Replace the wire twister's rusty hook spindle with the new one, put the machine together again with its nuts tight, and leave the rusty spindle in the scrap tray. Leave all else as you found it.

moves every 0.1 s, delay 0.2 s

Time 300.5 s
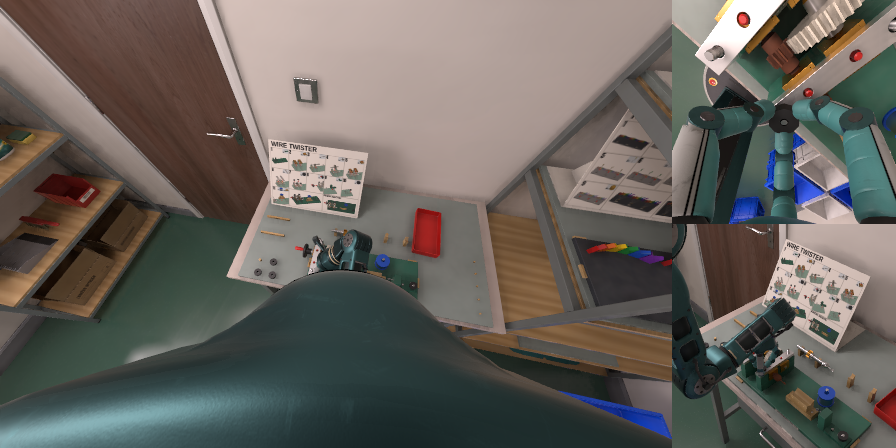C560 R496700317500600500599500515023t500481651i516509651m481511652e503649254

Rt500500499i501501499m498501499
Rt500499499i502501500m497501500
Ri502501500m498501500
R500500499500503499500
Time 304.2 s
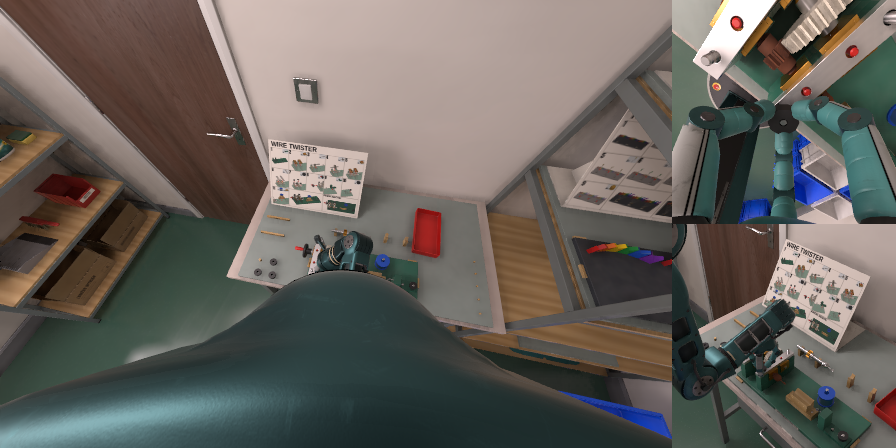C560 R496700317500600501599500512021t500482651i515508651m482511651e502649253

hold
Rt500515493i481490489m521488488
Rt500501500i499500500m501500500
R502499499t500499500i501500500m499500500
Rt500499500i501501500m499501500
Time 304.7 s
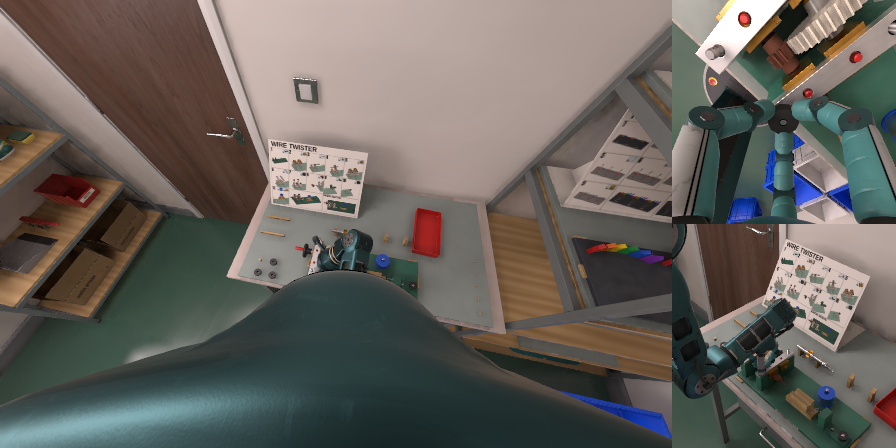C560 R496700317500600500599500515022t500481651i515509651m481511652e503649255

Rt500499499i501501499m499501499
Rt500499499i501501499m498501499
Rt500499499i502501499m498501500
Rt500499499
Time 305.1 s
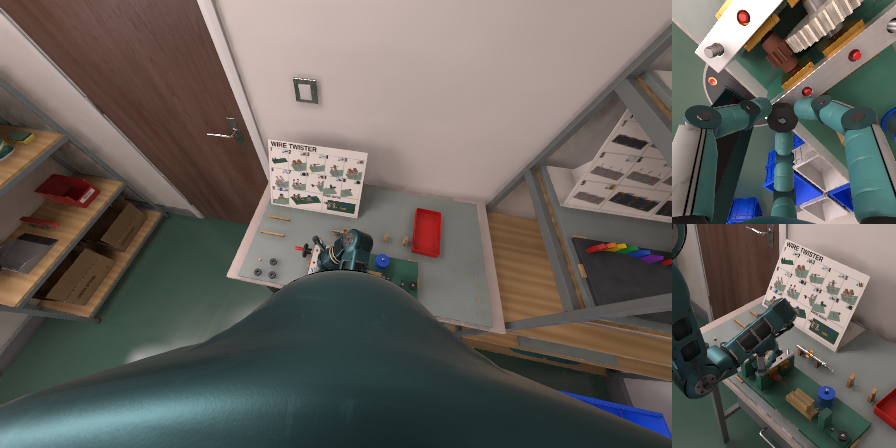C560 R496700317500600500599500515027t500477652i517510651m480512652e502649255

R500499499500510500500
R500500500500530500500
R500500500500544500500
R500500499500548500500t500499501i503502501
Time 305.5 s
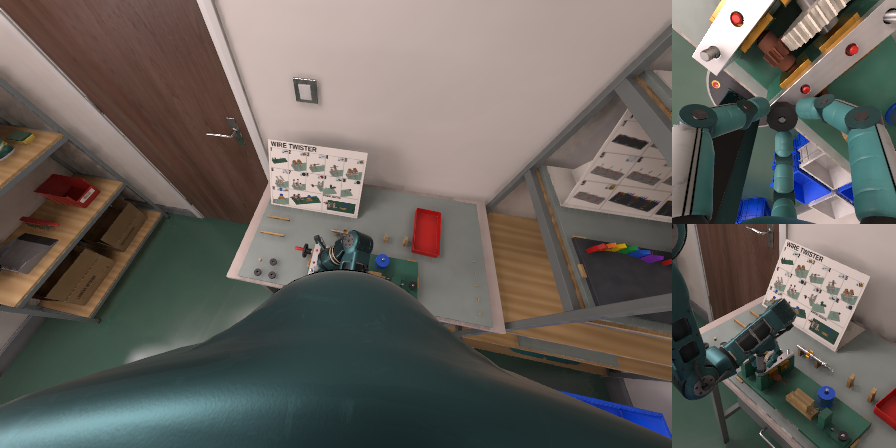C560 R497699317500600500600500503031t500476651i519511650m478513652e502649254

R500499499500548500500t500498502i503502502m499501501
R500500500501548499500i503502502
R500500500501548499500t500498501i502501501
R500500500501548500500
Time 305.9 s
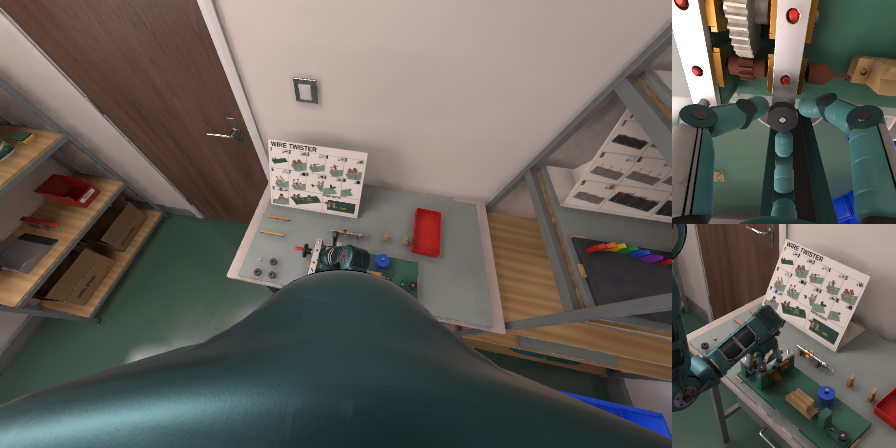C560 R497699317500600499578499437034t500475652i522512652m477513652e500649243

R499500501501540500500
R499500501501526500500
R499499500500513500500
hold
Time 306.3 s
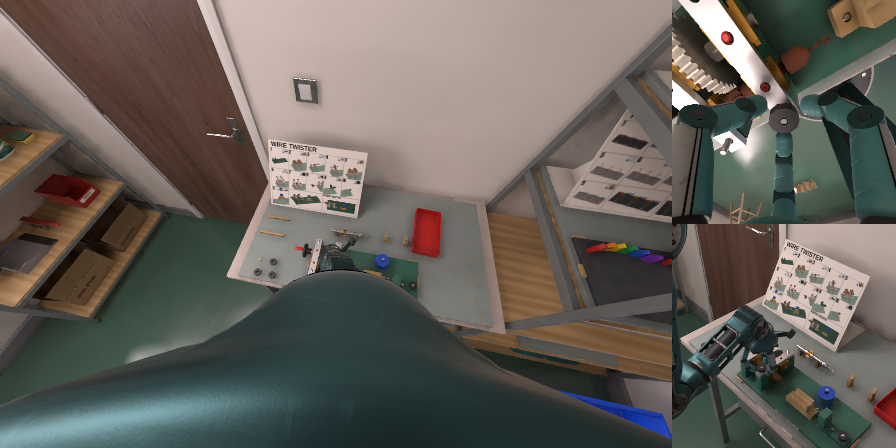C560 R497699317500600500526500403036t500473653i523513652m477513653e501648235

Ri501500500
hold
Rt500505500i496498500m505497500
hold
Rt500505500m505497500
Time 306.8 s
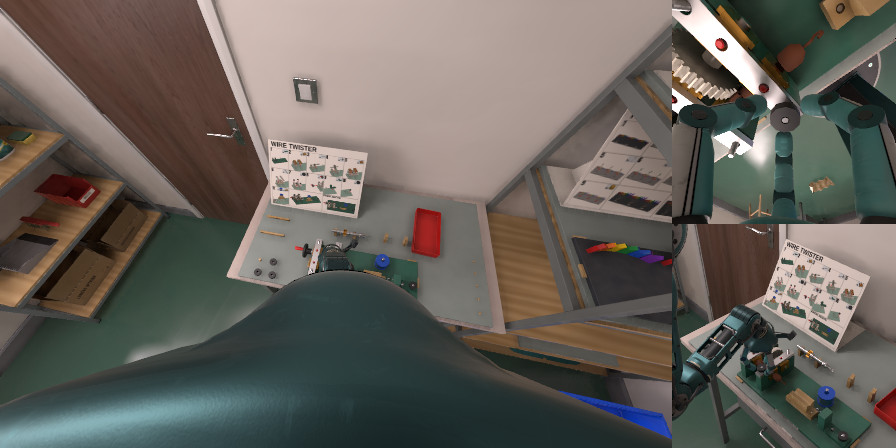C560 R497699317500600500519500402037t500473653i523513652m477513653e502648234

Rt500504500i496498500m504498500
Rt500508497i490494496m511494495
Rt500516492i480488488m522487487
Rt500518490i478487486m524486484
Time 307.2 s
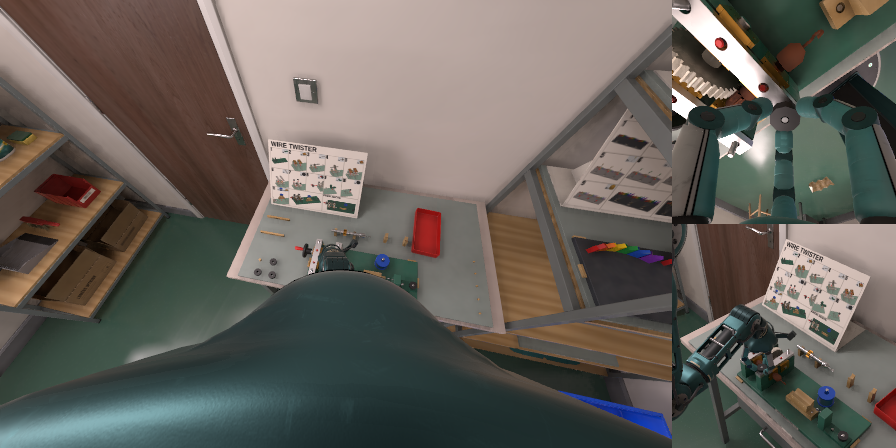C560 R497699317500600499519500402026t500479653i519511653m481511653e502648234

R501500500t500515492i481489488m521488487
R501499500500491500500t500514493i482490489m520488488
R501499500500475499500i481489489m521488487
R501499500500463500500t500518490i477487485m525485483
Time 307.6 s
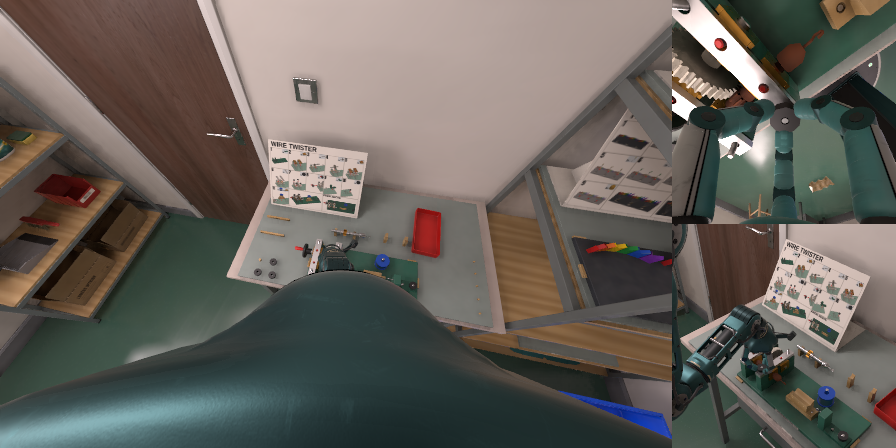C560 R497699317500600499520499402022t500481651i517510651m482510652e502648234

R501499499500459500500t500521488i474485482m529483480
R501500500501458500500t500524486i471483479m531482477
R502499500500458500500i470483478m532481476
R502499500500458501500t500524486i470483477m533481475
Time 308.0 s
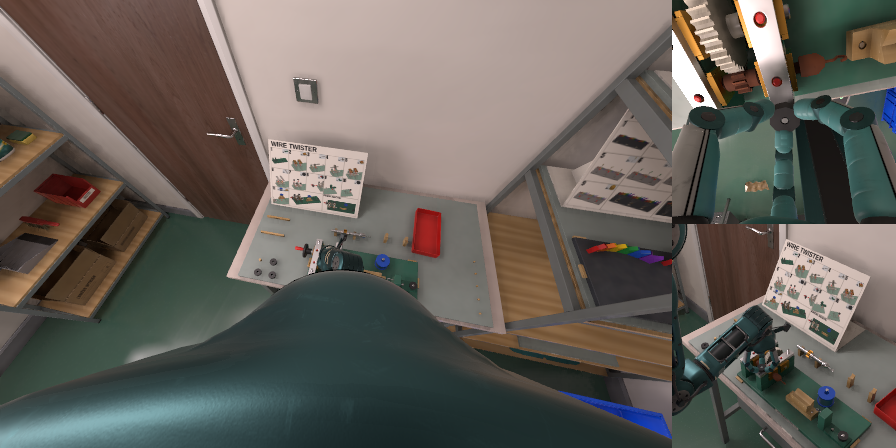C560 R497700317501600500567499426022t500481651i517510651m483510652e500649237

R502499500500458501500t500525485i470483477
R502499500500458500500
R502499500499458500500i469483477m533481474
R502499501499468500500t500513494i483490491m519489490
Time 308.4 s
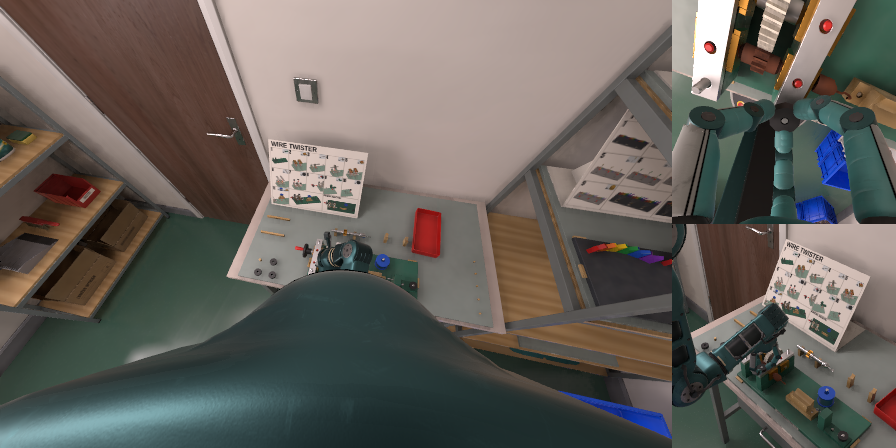C560 R496699317500600500598500478022t500481651i516509651m483510652e501649247

R502499501500484500500t500500501i499500500m500500501
Rt500499500i501500500m499500500
Rt500499500i501501500m499501500
Rt500499499i501501499m499501499
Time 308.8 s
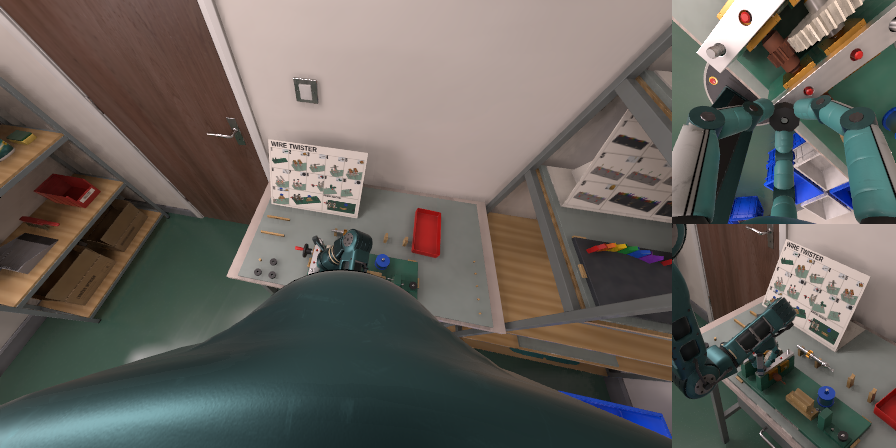C560 R496699317500600500599500515024t500480652i517510652m482511653e503649255

Rt500499499i502501499m498501499
Rt500498499i503502500m497502500
Ri502501500m498501500
Rt500499499
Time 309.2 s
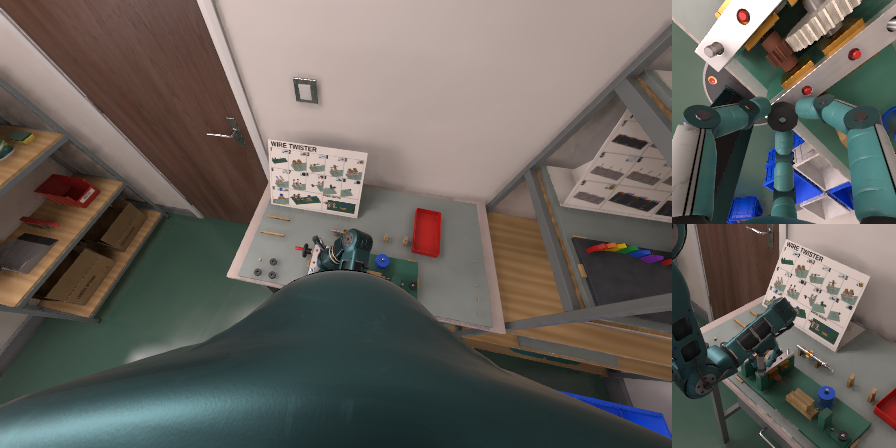C560 R496699317500600500599500515029t500477652i519511651m480512652e502649255

hold
R500500500500511500500
R500500500500530500500t500499501i502501501m499501500
R500500499500543500500
R500500499500548500500t500498501i502501501
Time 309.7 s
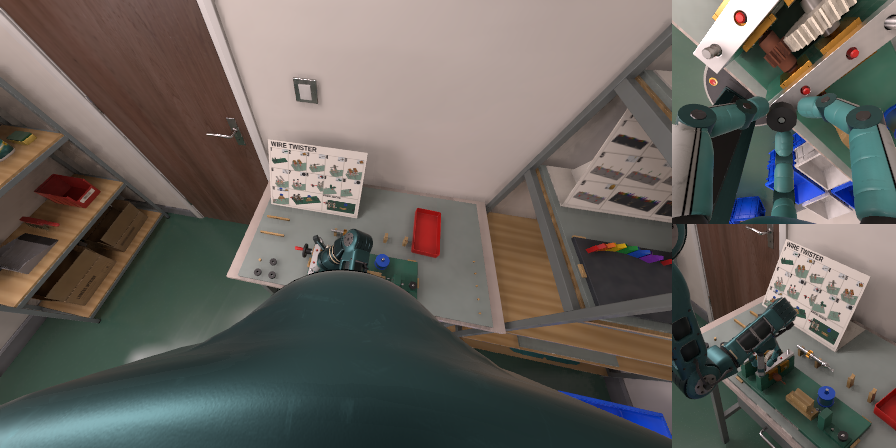C560 R497699317501600500600499509032t500475651i520512651m478513652e502649254

R500500499501548500500t500499501i502501501
R500500499501548500500t500499501
R500500499501548499500
R500500500501548499500
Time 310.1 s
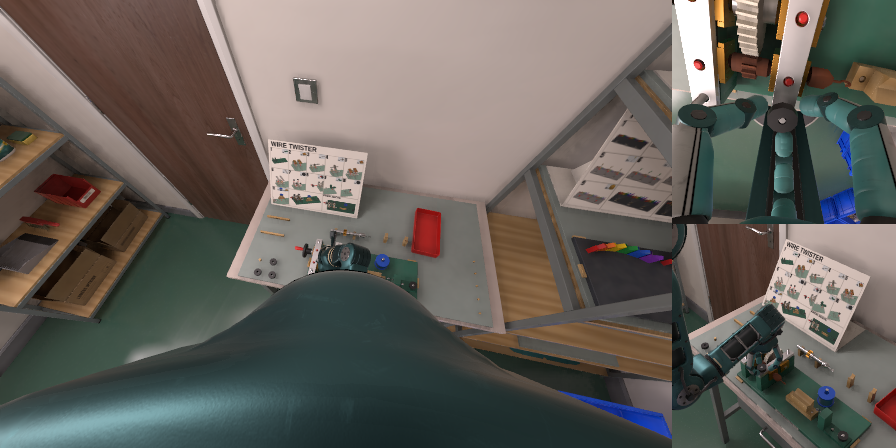C560 R497699317500600499583499444036t500474652i522513652m477513652e500649243

R500499500501540500500
R499499500501526500500
R499500500500513500500
hold
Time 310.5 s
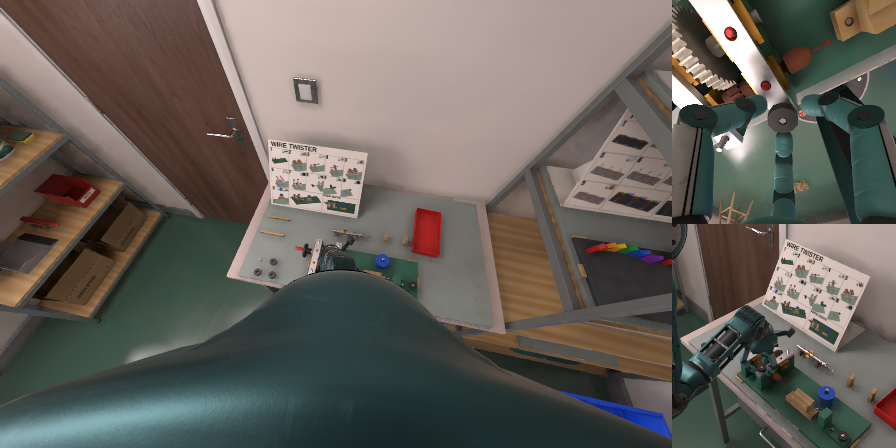C560 R497699317500600500530500405037t500473653i523513652m477513652e501648234

hold
hold
Rt500505500i496497500m504498500
hold
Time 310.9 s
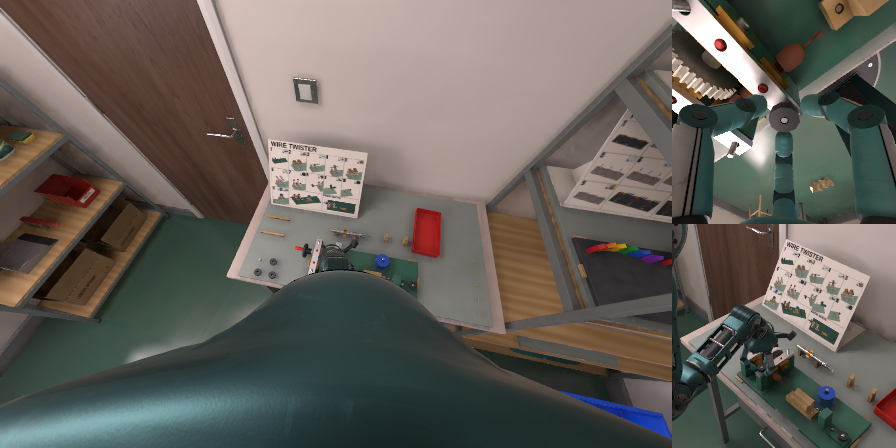C560 R497699317500600500519500402037t500473653i523513652m477513652e502648234

Rt500505500i495497500m504498500
Rt500504500i496497500m504498500
Rt500506498i493496497m507496497
Rt500515493i483490490m518490490
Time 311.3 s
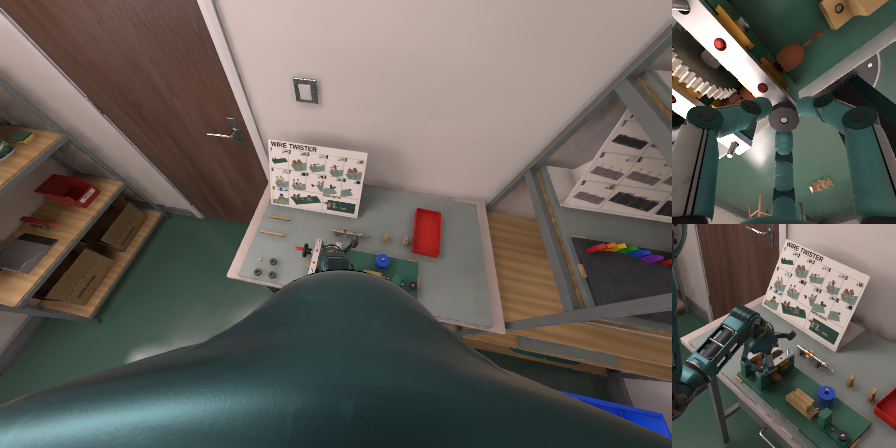C560 R497699317500600500519500402028t500478653i519511653m480511652e502648234

Rt500520489i476486484m525486484
Rt500518490i478487486m523487486
R500499500500491500500t500517491i479488487m522487487
R501499499500475500500m523487486
R501499499500463500500t500518491i478487486
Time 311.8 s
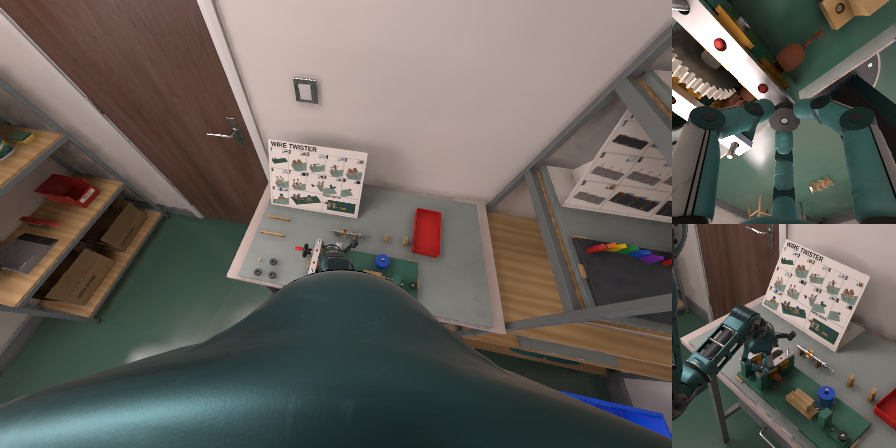C560 R497699317500600500519500402022t500481652i516509651m482510651e502648234

R501499499500459500500t500520489i476486484m525485483
R501499500500458500500t500523487i473485481m528484480
R501499499500458500500t500525485i470483478m531482477
R501499500500459500500t500526484i468482476m533481475
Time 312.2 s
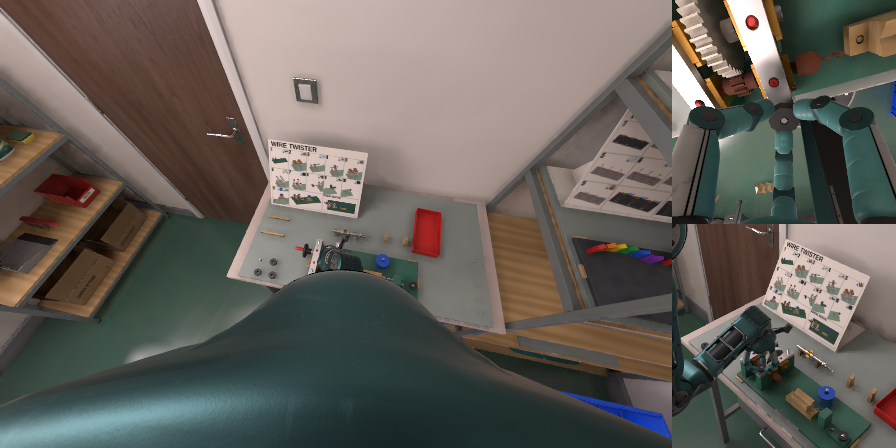C560 R497699317500600500561499421022t500481652i516509651m482510651e500649237

R501499500499459500500t500527484i468482475
R502499500499459501500t500527483i468482474m534480473
R502499500499459501500i467481474
R502499500500468500500
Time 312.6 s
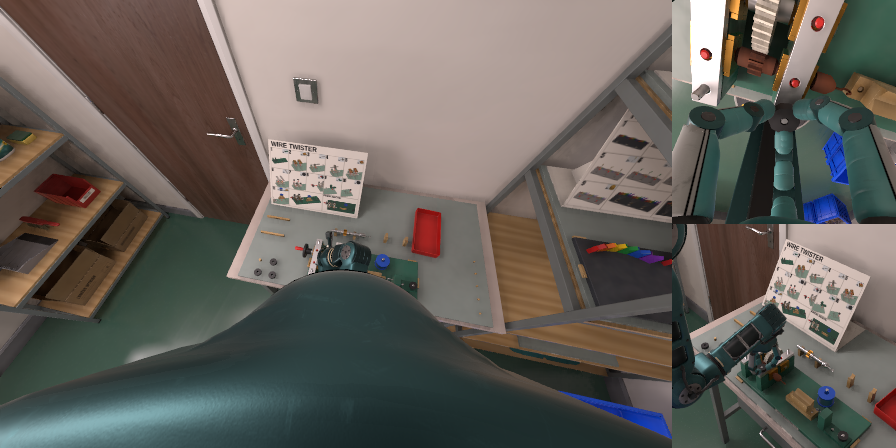C560 R496699317501600500596499471022t500481651i516509651m482510651e501649247

R502499500500484500500t500528482i467481473m535479471
Ri466481473m536479471
Rt500529482i466481472
Rm536479470
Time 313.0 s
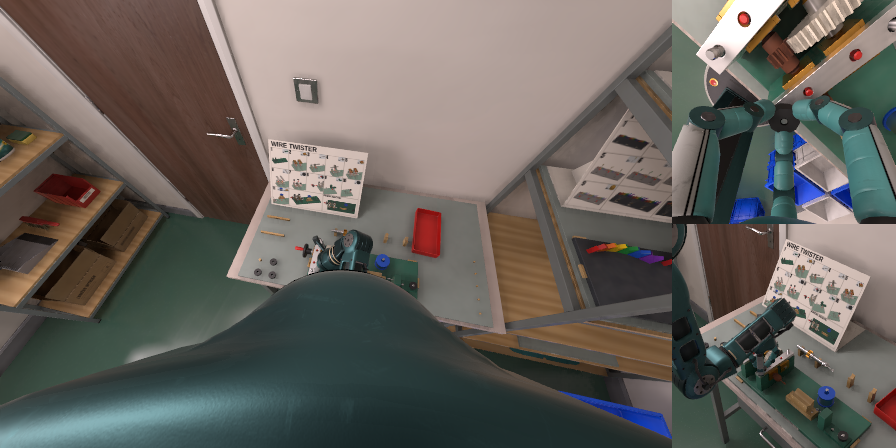C560 R496699317500600500599500515021t500482651i516509651m482510651e503649254

Rt500515492i481489488m521488488
Rt500499500i499500500m501500500
Ri501500500m499500500
Rt500499500i501501500m499501500
Rt500499499i501501499m499501499
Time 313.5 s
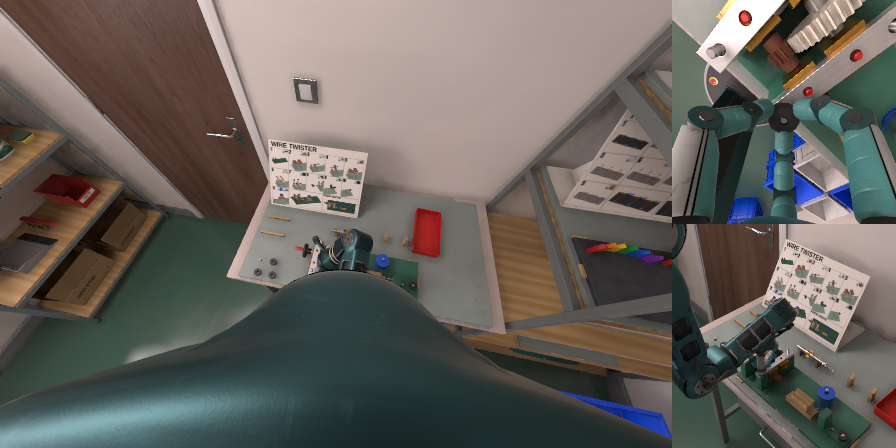C560 R496699317500600500599500515024t500479652i517510651m481511652e503649255

Rt500499499i502501499m498501499
Rt500499499i502501500m498501500
hold
R500500500500510500500
R500500500500529500500
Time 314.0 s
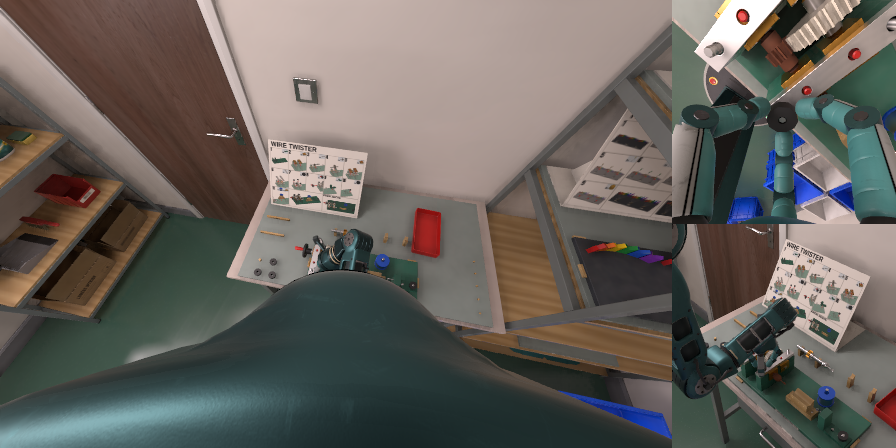C560 R497699317500600500599500515030t500476651i519511651m479512651e502649255

R500500499500544500500
R500500498500548500500t500499501i502501501
R500500499500548499500t500498501i503502501m499501501
R500500500500548499500t500497501
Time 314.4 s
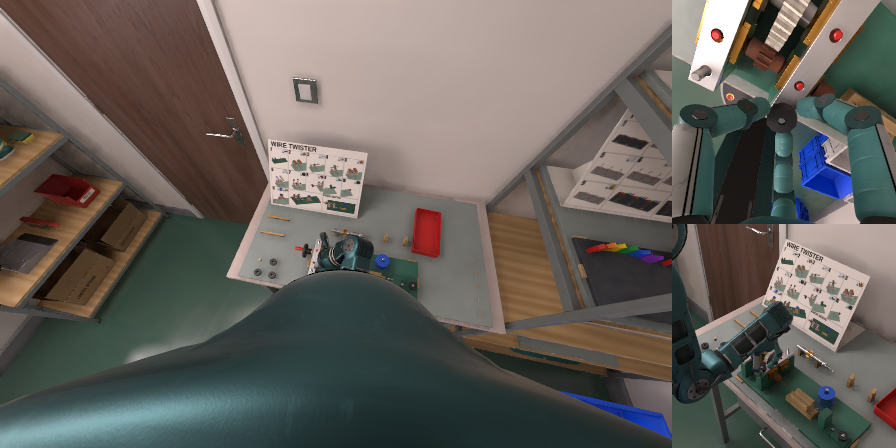C560 R497699317500600500597500477031t500476651i520511651m479512651e501649249

R500500500501548499500t500498501m498501501
R500500500501548499500i502501501
R499500500501540500500
R499499500502525500500
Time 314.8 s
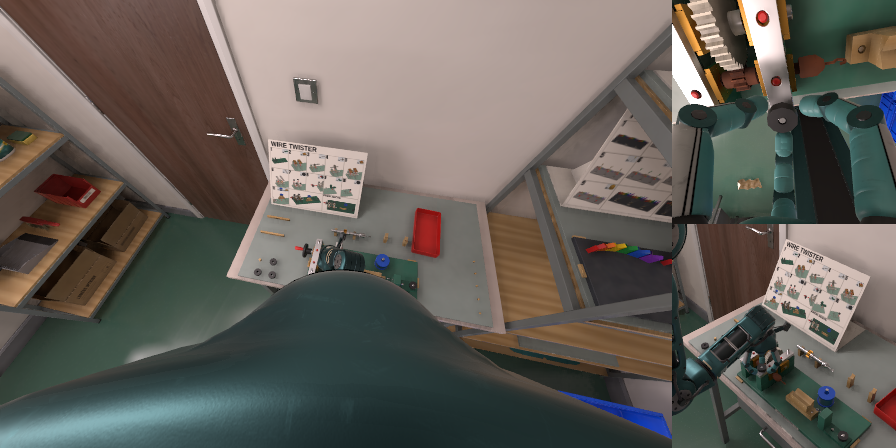C560 R497699317500600499558499419035t500474652i522513652m477513652e500649238

R500499500501513500500
hold
hold
hold
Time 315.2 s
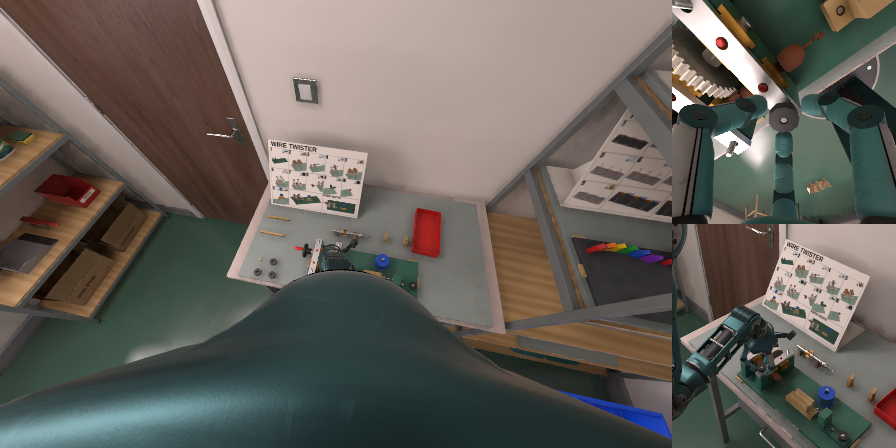C560 R497699317500600500519500402037t500473652i523513653m477513652e502648234

Rt500505500i495497500m504498500
hold
Rt500505500i495497500m504497500
Rt500504500i496498500m504497500
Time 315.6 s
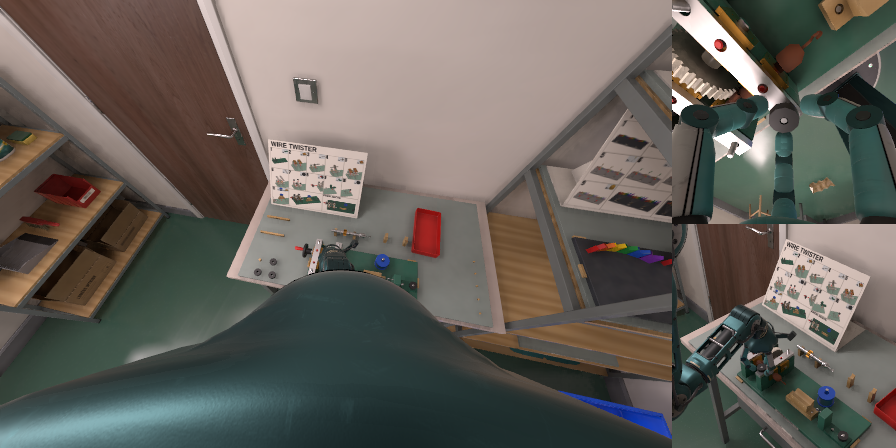C560 R497699317500600500519500402033t500476653i522512653m478513653e502648234

Rt500505498i492496497m507496497
Rt500513493i483490490m517490490
Rt500518490i477487485m523487485
Rt500517492i479488487m522487487
